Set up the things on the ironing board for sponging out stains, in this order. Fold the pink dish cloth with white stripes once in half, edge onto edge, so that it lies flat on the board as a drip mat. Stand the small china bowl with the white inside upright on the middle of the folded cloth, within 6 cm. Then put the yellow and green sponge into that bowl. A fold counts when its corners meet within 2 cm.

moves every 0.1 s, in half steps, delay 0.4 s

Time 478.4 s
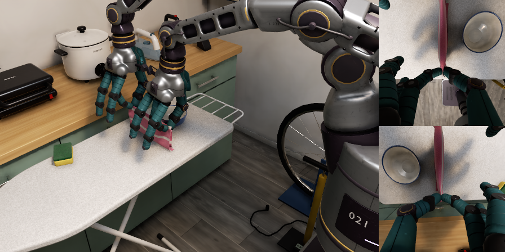C534 R442679553502600491428495431000t500483730i537624732m500509732r463625732e525529517 L478681517487599506572505569000t500518732i537377732m500490732r463377733e577560449

R475526472 L482522476t500483493m500520491r500499500
R473524473498500504500 L482522476t500486494i500501500m500515493
R473526473 L480520475500500503500m500516493
R476526473 L480520478498500504500m500515494
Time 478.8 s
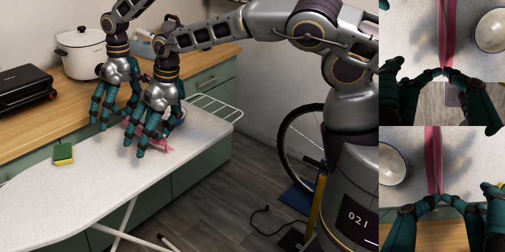C534 R437685548500600491428494431000t500483730i537624732m500509732r463625732e521534516 L474686512487599505572506569000t500518732i537377733m500490732r463378733e574565448

R478526472500500503500 L483520478t500484493i500499500m500519492r500499500
R481522479498500504500 L486520481498500504500t500487494i500500501m500514494r500501500
R487518482 L487518482t500487495i500499500r500501500
R489516488498500504500 L491516487r500500499
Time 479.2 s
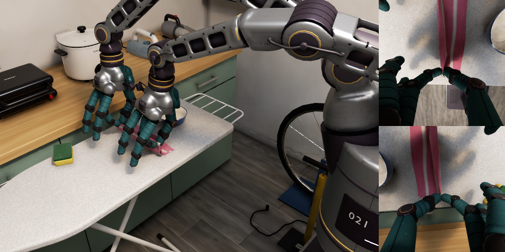C534 R430693541499599490428492431000t500483730i537624732m500509732r463625732e516539515 L468692507485599505572507569000t500518732i537378733m500490732r463377733e572570446

R489514488498500504500 L491514487500500506500r500499500
R495508494 L498510491
L503502497t500485493m500517492r500499500
Lt500484493m500518492
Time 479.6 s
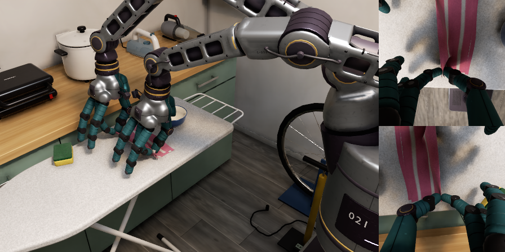C534 R426698537498599489428491431000t500483730i537624732m500509732r463625732e513544514 L464697503484599504572509569000t500518732i537377733m500490732r463378733e570574445

Lt500487495i500501500m500514495r500501500
R504496499
Li500499500r500499500
L504496499m500514494r500499500
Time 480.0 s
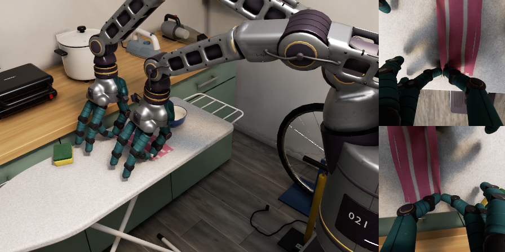C534 R424701536497599488429490431000t500483730i537624732m500509732r463625732e512546514 L462700501482598504572511569000t500518732i537376733m500490732r463376733e570575444

L504494499e495522497
Le495522497
hold
L504496499
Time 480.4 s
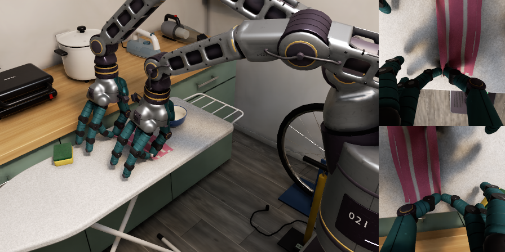C534 R424701536497599488429490431000t500483730i537624732m500509732r463625732e512546514 L462699501481598504572511569000t500518732i537376733m500490732r463376732e570575445

R503496500
hold
hold
hold
hold
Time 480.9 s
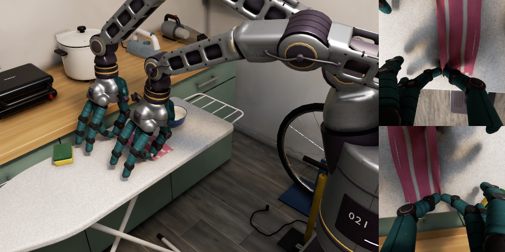C534 R424701536497599488429490431000t500483730i537624732m500509732r463625732e512546514 L462699501481598504572511569000t500518732i537376733m500490732r463376732e570575444

hold
hold
hold
hold
hold
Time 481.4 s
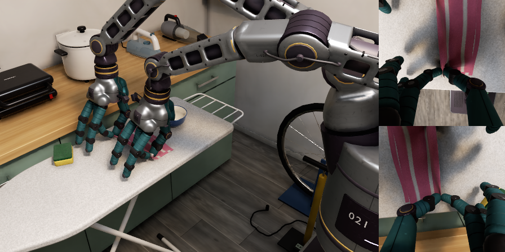C534 R424701536497599488429490431000t500483730i537624732m500509732r463625732e512546514 L462699501481598504572511569000t500518732i537376733m500490732r463376732e570575443

hold
hold
hold
hold
hold
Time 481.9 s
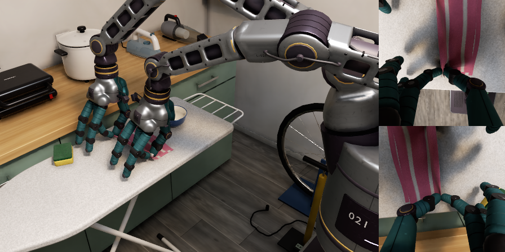C534 R424701536497599488429490431000t500483730i537624732m500509732r463625732e512546514 L462699501481598504572511569000t500518732i537376733m500490732r463376732e570575443

hold
hold
hold
hold
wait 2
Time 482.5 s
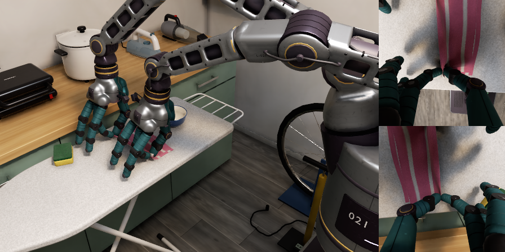C534 R424701536497599488429490431000t500483730i537624732m500509732r463625732e512546514 L462699501481598504572511569000t500518732i537376733m500490732r463376732e570575443

hold
hold
hold
hold
hold
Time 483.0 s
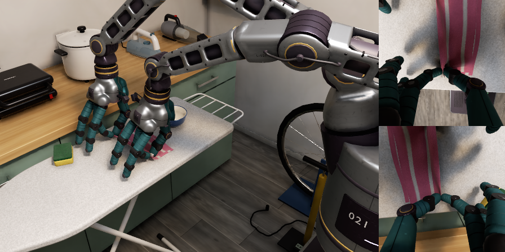C534 R424701536497599488429490431000t500483730i537624732m500509732r463625732e512546514 L462699501481598504572511569000t500518732i537376733m500490732r463376732e570575443

hold
hold
hold
hold
hold
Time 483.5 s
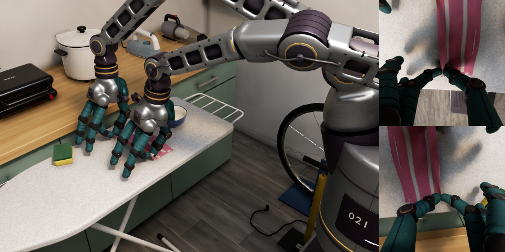C534 R424701536497599488429490431000t500483730i537624732m500509732r463625732e512546514 L462699501481598504572511569000t500518732i537376733m500490732r463376732e570575443

hold
hold
hold
hold
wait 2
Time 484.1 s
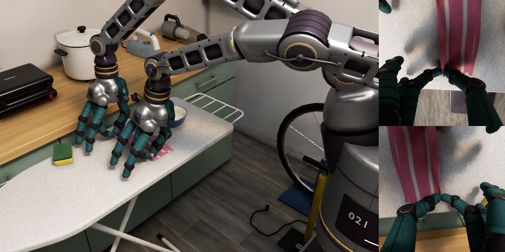C534 R424701536497599488429490431000t500483730i537624732m500509732r463625732e512546514 L462699501481598504572511569000t500518732i537376733m500490732r463376732e570575443

hold
hold
hold
hold
hold
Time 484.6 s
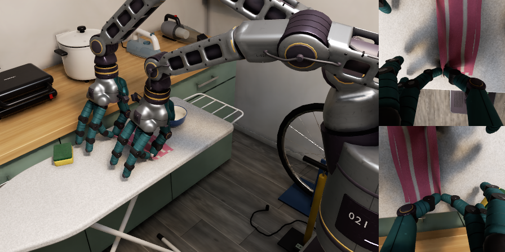C534 R424701536497599488429490431000t500483730i537624732m500509732r463625732e512546514 L462699501481598504572511569000t500518732i537376733m500490732r463376732e570575443

hold
hold
hold
hold
hold
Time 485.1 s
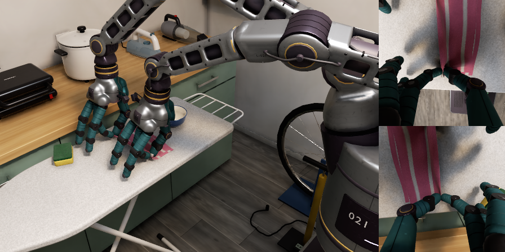C534 R424701536497599488429490431000t500483730i537624732m500509732r463625732e512546514 L462699501481598504572511569000t500518732i537376733m500490732r463376732e570575443

hold
hold
hold
hold
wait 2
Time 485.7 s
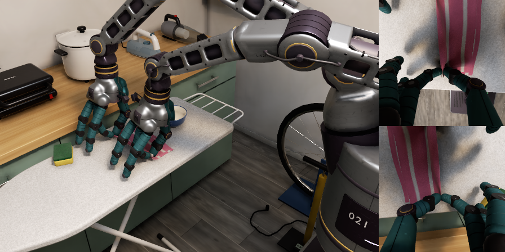C534 R424701536497599488429490431000t500483730i537624732m500509732r463625732e512546514 L462699501481598504572511569000t500518732i537376733m500490732r463376732e570575443

hold
hold
hold
hold
hold
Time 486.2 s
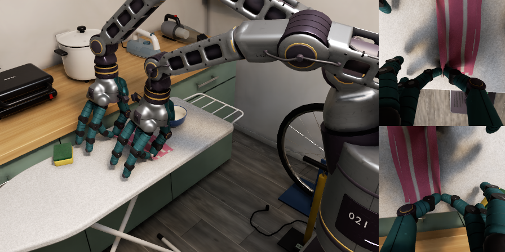C534 R424701536497599488429490431000t500483730i537624732m500509732r463625732e512546514 L462699501481598504572511569000t500518732i537376733m500490732r463376732e570575443

hold
hold
hold
hold
hold
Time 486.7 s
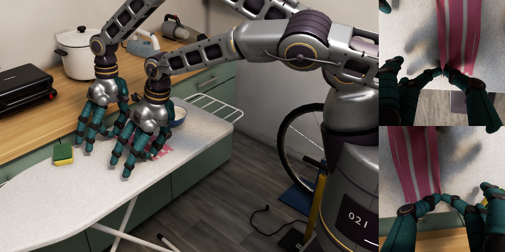C534 R424701536497599488429490431000t500483730i537624732m500509732r463625732e512546514 L462699501481598504572511569000t500518732i537376733m500490732r463376732e570575443

hold
hold
hold
hold
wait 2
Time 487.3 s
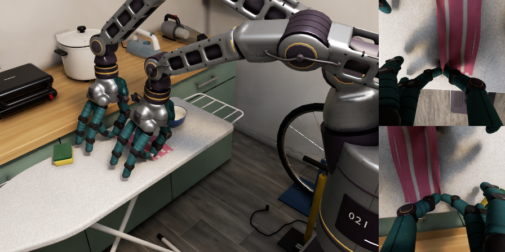C534 R424701536497599488429490431000t500483730i537624732m500509732r463625732e512546514 L462699501481598504572511569000t500518732i537376733m500490732r463376732e570575443

hold
hold
hold
hold
hold
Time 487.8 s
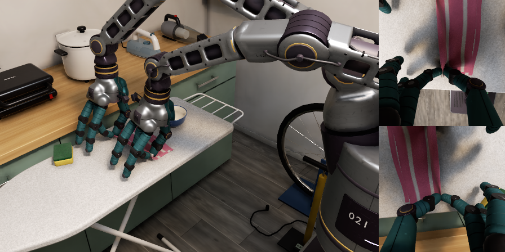C534 R424701536497599488429490431000t500483730i537624732m500509732r463625732e512546514 L462699501481598504572511569000t500518732i537376733m500490732r463376732e570575443

hold
hold
hold
hold
hold
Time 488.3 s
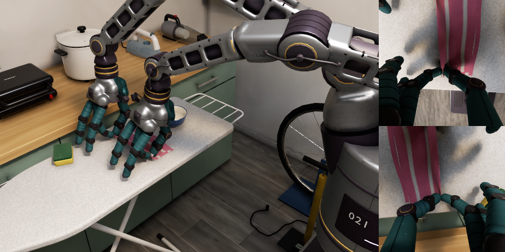C534 R424701536497599488429490431000t500483730i537624732m500509732r463625732e512546514 L462699501481598504572511569000t500518732i537376733m500490732r463376732e570575443

hold
hold
hold
hold
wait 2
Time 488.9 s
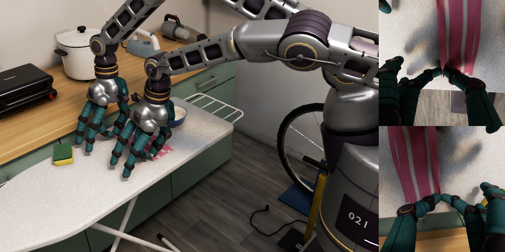C534 R424701536497599488429490431000t500483730i537624732m500509732r463625732e512546514 L462699501481598504572511569000t500518732i537376733m500490732r463376732e570575443

hold
hold
hold
hold
hold
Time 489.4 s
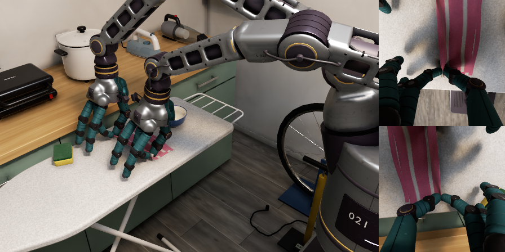C534 R424701536497599488429490431000t500483730i537624732m500509732r463625732e512546514 L462699501481598504572511569000t500518732i537376733m500490732r463376732e570575443

Lm500514494
hold
hold
hold
hold
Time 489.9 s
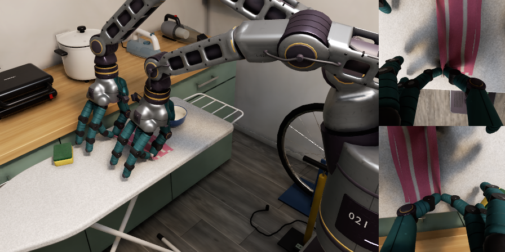C534 R424701536497599488429490431000t500483730i537624732m500509732r463625732e512546514 L462699501481598504572511569000t500518732i537376733m500490732r463376732e570575443

hold
hold
hold
hold
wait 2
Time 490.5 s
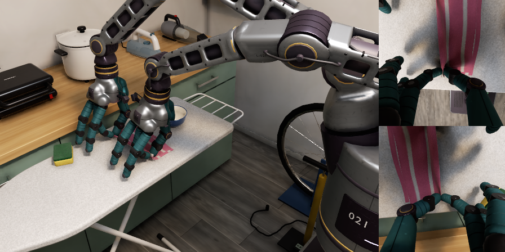C534 R424701536497599488429490431000t500483730i537624732m500509732r463625732e512546514 L462699501481598504572511569000t500518732i537376733m500490732r463376732e570575443

hold
hold
hold
hold
hold
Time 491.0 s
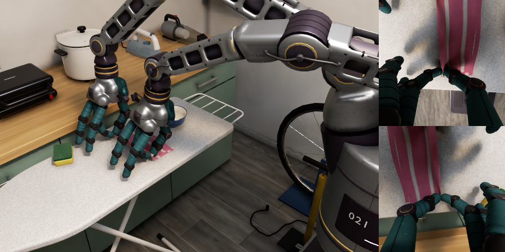C534 R424701536497599488429490431000t500483730i537624732m500509732r463625732e512546514 L462699501481598504572511569000t500518732i537376733m500490732r463376732e570575443

hold
hold
hold
hold
hold
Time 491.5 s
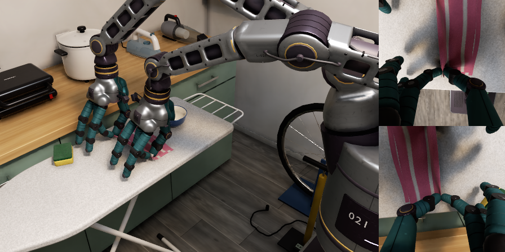C534 R424701536497599488429490431000t500483730i537624732m500509732r463625732e512546514 L462699501481598504572511569000t500518732i537376733m500490732r463376732e570575443

hold
hold
hold
hold
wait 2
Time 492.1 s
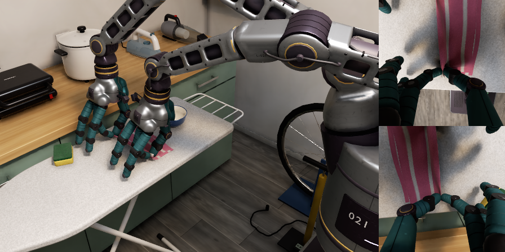C534 R424701536497599488429490431000t500483730i537624732m500509732r463625732e512546514 L462699501481598504572511569000t500518732i537376733m500490732r463376732e570575443

hold
hold
hold
hold
hold
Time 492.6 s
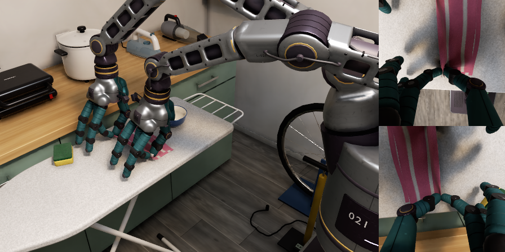C534 R424701536497599488429490431000t500483730i537624732m500509732r463625732e512546514 L462699501481598504572511569000t500518732i537376733m500490732r463376732e570575443

hold
hold
hold
hold
hold
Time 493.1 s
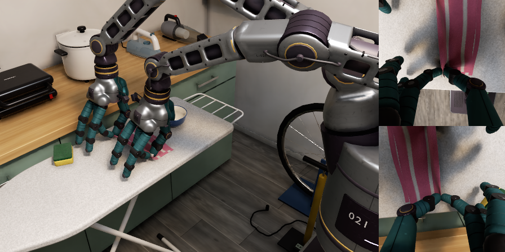C534 R424701536497599488429490431000t500483730i537624732m500509732r463625732e512546514 L462699501481598504572511569000t500518732i537376733m500491732r463376732e570575443

hold
hold
hold
hold
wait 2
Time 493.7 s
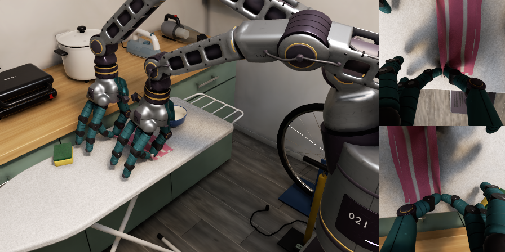C534 R424701536497599488429490431000t500483730i537624732m500509732r463625732e512546514 L462699501481598504572511569000t500518732i537376733m500491732r463376732e570575443

hold
hold
hold
hold
hold
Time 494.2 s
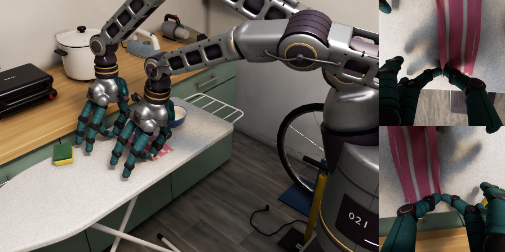C534 R424701536497599488429490431000t500483730i537624732m500509732r463625732e512546514 L462699501481598504572511569000t500518732i537376733m500491732r463376732e570575443

hold
hold
hold
hold
hold
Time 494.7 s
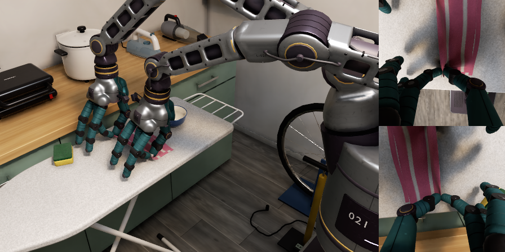C534 R424701536497599488429490431000t500483730i537624732m500509732r463625732e512546514 L462699501481598504572511569000t500518732i537376733m500491732r463376732e570575443

hold
hold
hold
hold
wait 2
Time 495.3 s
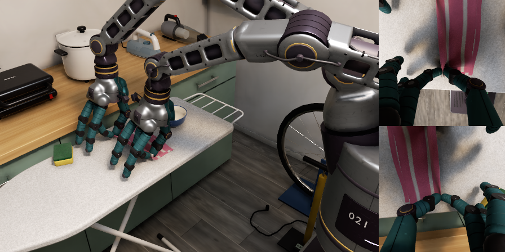C534 R424701536497599488429490431000t500483730i537624732m500509732r463625732e512546514 L462699501481598504572511569000t500518732i537376733m500491732r463376732e570575443

hold
hold
hold
hold
hold
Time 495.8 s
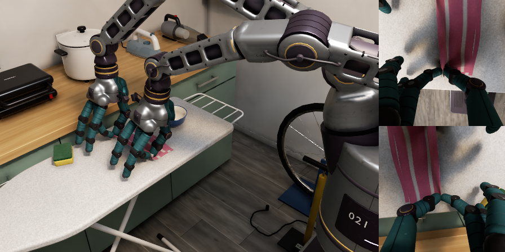C534 R424701536497599488429490431000t500483730i537624732m500509732r463625732e512546514 L462699501481598504572511569000t500518732i537376733m500491732r463376732e570575443

hold
hold
hold
hold
hold
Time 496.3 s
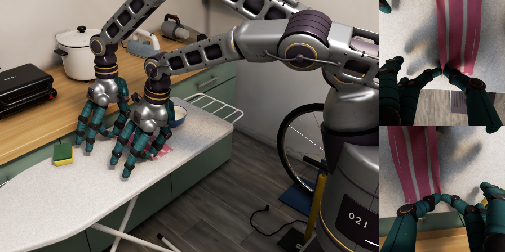C534 R424701536497599488429490431000t500483730i537624732m500509732r463625732e512546514 L462699501481598504572511569000t500518732i537376733m500491732r463376732e570575443

hold
hold
hold
hold
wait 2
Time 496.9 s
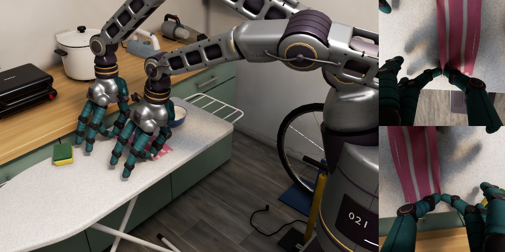C534 R424701536497599488429490431000t500483730i537624732m500509732r463625732e512546514 L462699501481598504572511569000t500518732i537376733m500491732r463376732e570575443

hold
R512482508 L511484506501500499500
R522466518501500499500 L520472514
R530456527 L526464520500500497500t500485493i500500499m500516493
R535454528501500499500 L528464523502500496500t500486494m500514494
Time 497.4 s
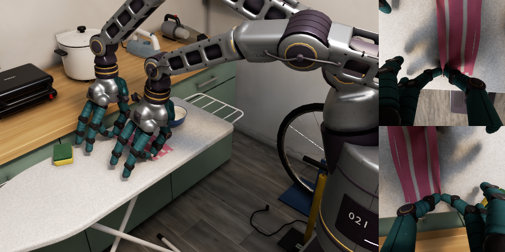C534 R424701536497599488429490431000t500483730i537624732m500509732r463625732e512546514 L462699501481598504572511569000t500518732i537376733m500491732r463376732e570575443

R538456533503500497500 L530464524502500496500t500485493m500516493
R539454535502500496500 L531462526500500497500t500482492m500520491
R540452536502500496500 L535462528499500496500t500485493i500501501m500516493r500501500
R543452536 L534460526t500485494
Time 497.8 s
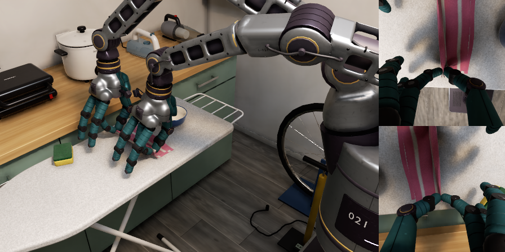C534 R426697538497599489429490431000t500483730i537624732m500509732r463625732e515542515 L464696503482598505572510569000t500518732i537376733m500491732r463376733e571571444

R542452535502500496500 L533460525500500494500t500483492m500520491r500499500
R539454532 L531462526t500483493m500519492r500501500
R532466527503500497500 L527472521500500494500t500483492m500520491r500501500
R528476523 L524480518500500494500t500483493i500501500m500519492
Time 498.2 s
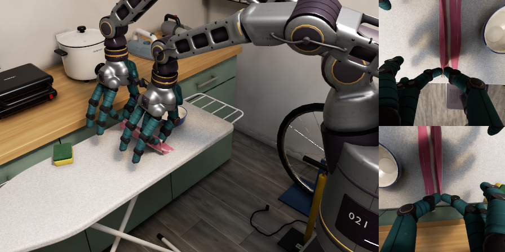C534 R435687546499600491428493431000t500483730i537624732m500509732r463625732e521534516 L471688510484599505572508569000t500518732i537376732m500491732r463377733e573565446

R524482518 L520484517500500494500t500483492m500520491r500499500
R522484515502500496500 L519484515t500487494m500514494r500500501
R516490509 L514488509500500497500t500485494i500499500m500516494r500499500
Lt500486494m500514494
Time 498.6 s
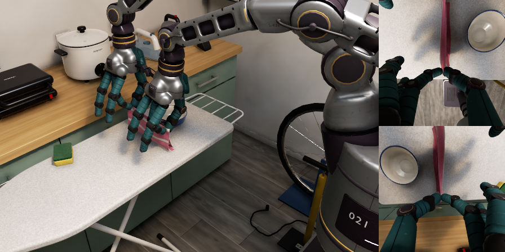C534 R443678553500600492428495431000t500483730i537624732m500509732r463625732e526528517 L477681515486599506572506569000t500518732i537377733m500491732r463378733e576559447

hold
R501496499 Lt500485493i500499499m500516493
R503494500501500501500 Lt500486494m500514494
R503494500
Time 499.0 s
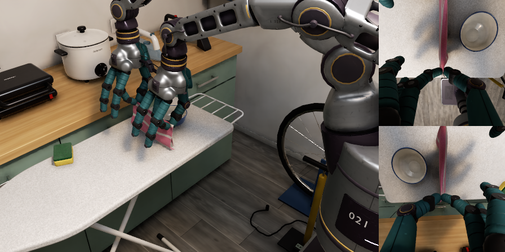C534 R447676557502600493428496431000t500483730i537624732m500509732r463625732e528526517 L481679518488599506572504569000t500518732i537378733m500491732r463377733e577558448

hold
hold
hold
hold
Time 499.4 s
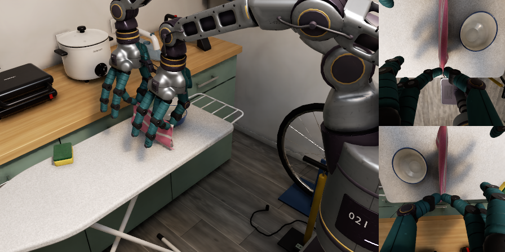C534 R447676557502600493428497431000t500483730i537624732m500509732r463625732e528526517 L481679518489599506572504569000t500518732i537377733m500491732r463377733e577559448

hold
hold
hold
Lm500515494
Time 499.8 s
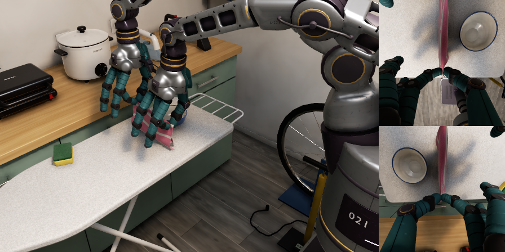C534 R447676557502600493428496431000t500483730i537624732m500509732r463625732e528526517 L481679518489599506572504569000t500518732i537376732m500491732r463377733e577559448

hold
Lm500514494
hold
hold
hold
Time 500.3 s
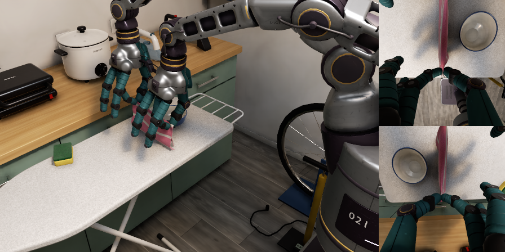C534 R447676557502600493428496431000t500483730i537624732m500509732r463625732e528526517 L481679518489599506572504569000t500518732i537376732m500491732r463377733e577559448

hold
hold
hold
Lm500515494
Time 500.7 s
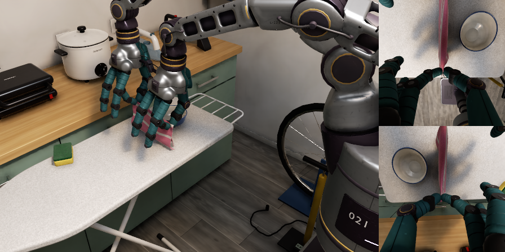C534 R447676557502600493428496430000t500483730i537624732m500509732r463625732e528526517 L481679518489599506572504569000t500518732i537376732m500491732r463377733e577559448

Lm500514494
hold
hold
hold
hold
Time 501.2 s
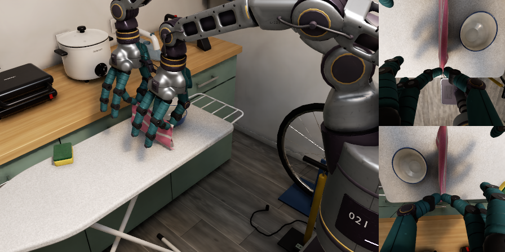C534 R447676557502600493428496431000t500483730i537624732m500509732r463625732e528526517 L481679518489599506572504569000t500518732i537376732m500491732r463376733e577559448

hold
hold
hold
hold
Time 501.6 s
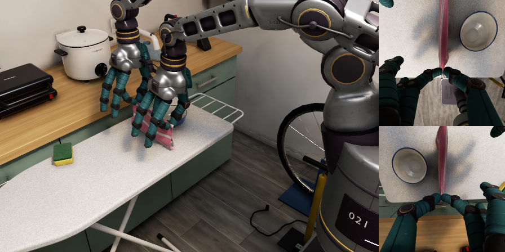C534 R447676557502600493428496431000t500483730i537624732m500509732r463625732e528526517 L481679518489599506572504569000t500518732i537376732m500491732r463376733e577559448

hold
hold
hold
hold
hold
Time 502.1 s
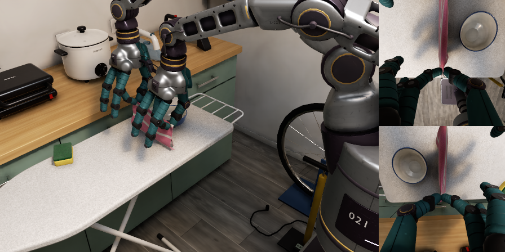C534 R447676557502600493428496431000t500483730i537624732m500509732r463625732e528526517 L481679518489599506572504569000t500518732i537376732m500491732r463376733e577559448

hold
Lt500485493m500516493
Lt500486494m500514494
hold
hold
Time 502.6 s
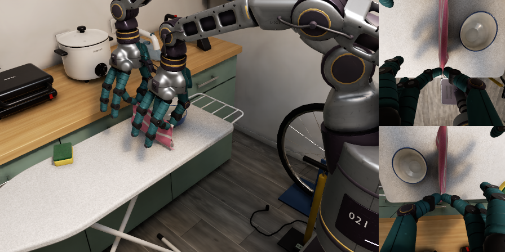C534 R447676557502600493428496431000t500483730i537624732m500509732r463625732e528526517 L481679518489599506572504569000t500518732i537376732m500491732r463376733e577559448

hold
hold
hold
hold
hold
